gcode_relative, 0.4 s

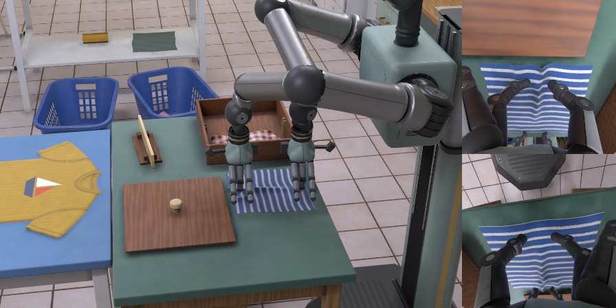R 348 49 28, 0 -2 -100, 5 100 -2, 40, tips 0 -30 145, 23 102 130, 0 28 146, -23 103 129. L 524 42 31, 0 -2 -100, -4 -100 2, 28, tips 0 24 145, 23 -103 129, 0 -22 147, -23 -103 129. Base. Camera 762 1800 1191, -10 -85 -51, -99 13 -1

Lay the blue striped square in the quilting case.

T1 G91 G1 X-0.3 Y-0.4 Z-10.0 A0.0 B0.0 C0.0 S40.1
T2 G91 G1 X-0.1 Y-0.3 Z-11.1 A0.0 B0.0 C0.0 S28.6
